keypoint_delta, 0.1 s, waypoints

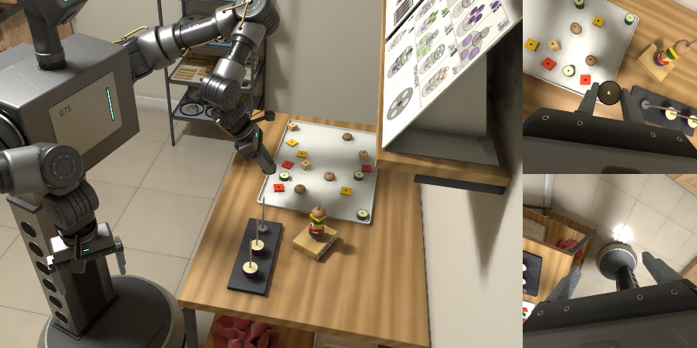R -323 830 667, 0 100 0, -89 0 -45, 110. L 46 901 1142, 55 84 -3, -6 0 -100, 39. Base. Camera 1053, 2 63 77, 100 -3 0

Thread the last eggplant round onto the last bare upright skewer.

R500500500500501500500501500 L470484428495501498502501477 B500500501
